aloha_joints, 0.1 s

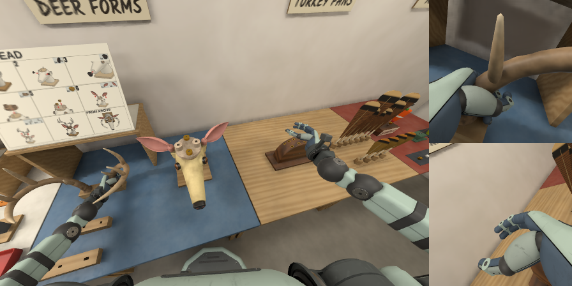R joints 147 98 24 130 2 39 -6, 529 -332 291, 81 57 -14, 56 -82 -10, 46, tips 13 10 105, 20 69 106, 5 68 106, -8 34 56. L joints 157 117 -5 98 -8 1 -42, 501 410 58, 66 -65 -37, -70 -72 1, 0, tips 22 -43 97, 17 -31 63, 4 -28 60, -9 -24 76. Torso joints 759. Base. Head -3 48. Camera 132 -3 670, 66 -4 -75, -5 -100 0
[2.743, 2.035, -0.092, 1.707, -0.140, 0.010, -0.740, 0.00, 0.022, -0.043, 0.097, 0.017, -0.031, 0.063, 0.004, -0.028, 0.060, -0.009, -0.024, 0.076, 2.567, 1.714, 0.427, 2.277, 0.027, 0.687, -0.106, 0.57, 0.013, 0.010, 0.105, 0.020, 0.069, 0.106, 0.005, 0.068, 0.106, -0.008, 0.034, 0.056, 0.759, 0.000, 0.000, 0.000, -0.054, 0.841]

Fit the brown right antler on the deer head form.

[2.726, 2.023, -0.077, 1.724, -0.142, 0.024, -0.725, 0.00, 0.022, -0.045, 0.096, 0.017, -0.030, 0.062, 0.004, -0.028, 0.058, -0.009, -0.023, 0.074, 2.567, 1.720, 0.430, 2.279, 0.030, 0.686, -0.109, 0.58, 0.013, 0.010, 0.105, 0.020, 0.069, 0.106, 0.005, 0.068, 0.106, -0.008, 0.034, 0.055, 0.759, 0.000, 0.000, 0.000, -0.054, 0.841]
